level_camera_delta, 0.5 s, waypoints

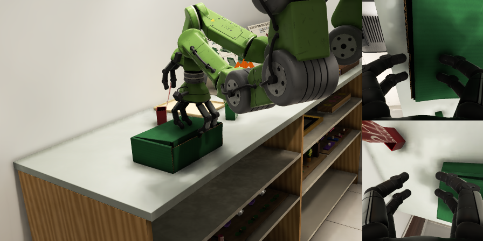R -35 329 1351, -32 94 12, 71 32 -63, 47, tips 19 -31 146, 18 31 146, -18 31 146, -18 -31 146. L 14 407 1153, -4 100 4, -77 -5 63, 52, tips 19 34 134, 18 -34 134, -18 -34 134, -18 33 133. Base. Camera 1297, -2 31 95, 100 7 0

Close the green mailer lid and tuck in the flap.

R569496488517501502499t500501500i500500500m500499500r500500500 L502509498492500490500t499500500i500499500m500500500r500501500 B500500500
